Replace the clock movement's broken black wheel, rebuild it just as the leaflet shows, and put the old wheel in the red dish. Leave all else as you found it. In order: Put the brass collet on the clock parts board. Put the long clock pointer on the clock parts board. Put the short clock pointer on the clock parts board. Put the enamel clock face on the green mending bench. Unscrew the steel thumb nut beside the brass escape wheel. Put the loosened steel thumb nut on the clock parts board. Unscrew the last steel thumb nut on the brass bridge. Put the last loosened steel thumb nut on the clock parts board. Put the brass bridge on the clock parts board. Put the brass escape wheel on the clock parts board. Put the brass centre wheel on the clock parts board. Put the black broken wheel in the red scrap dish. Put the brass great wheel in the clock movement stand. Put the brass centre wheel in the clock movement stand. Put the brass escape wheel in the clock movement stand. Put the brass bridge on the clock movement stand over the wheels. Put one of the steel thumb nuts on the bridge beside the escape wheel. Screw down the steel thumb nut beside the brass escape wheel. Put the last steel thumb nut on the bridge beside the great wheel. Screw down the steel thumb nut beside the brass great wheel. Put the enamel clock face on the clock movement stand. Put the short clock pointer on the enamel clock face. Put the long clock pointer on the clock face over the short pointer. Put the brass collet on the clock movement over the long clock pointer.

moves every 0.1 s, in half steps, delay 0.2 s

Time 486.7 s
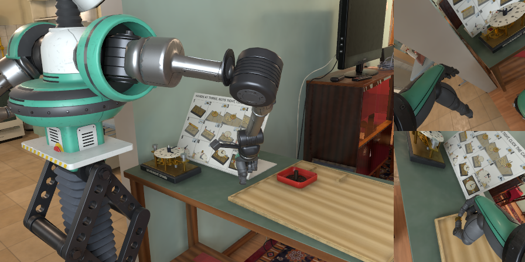C517 R530626523501600502501498600003t518533607i519558609m507544564r490542557l478541552e529527430 L388612595500600500432500427096t515512623i521394624m504394625r487393622l472396602e322557510

R430474571m500500501r500500501l501499501
R431474569m500500502r500499502
R429474568t500501499l500499502
R429474568501498498500
R429476568
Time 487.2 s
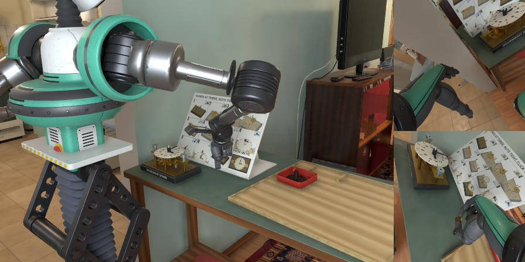C517 R511619542501600502501498600003t517533607i518558609m507544565r490542558l478541553e531534441 L388612595500600500432500427096t515512623i521394624m504394625r487393622l472396602e322557510

R428476570m500500501r500500501l501500500
R428478570e490516582
R428480570e487512584
R430480571e479514585
R428482570e473516584
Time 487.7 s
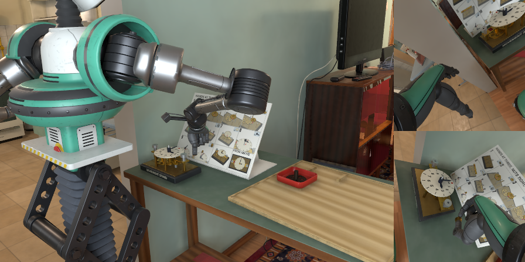C517 R491613561501600502500498600003t518533607i518558609m507544566r490541559l479540554e530540460 L388611595500600500432500427096t515512623i521394624m504394625r487393622l472396602e322557510

R429480568i501495497e467514582
R430482566t499502498e464510581
R441488556i501494496m500500499r500501499l500501499
R457498540t499503498r500501498
R476504523t500502499m500500498l500501498
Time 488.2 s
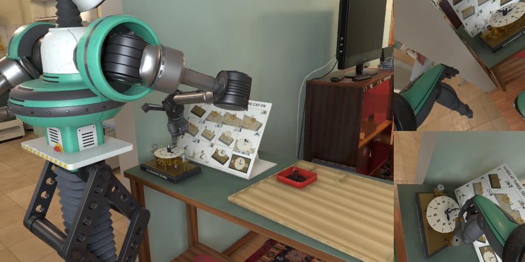C517 R472608579501600502500498600003t517533607i518558609m507544566r490542559l479540554e522543483 L388612595500600500432500427096t515512623i521394624m504394625r487393622l472396602e322557510

R490506510t500501499i501495497m500500499l500500499
R498506503m500500501r500500501l500499501
Rt499501499
hold
hold
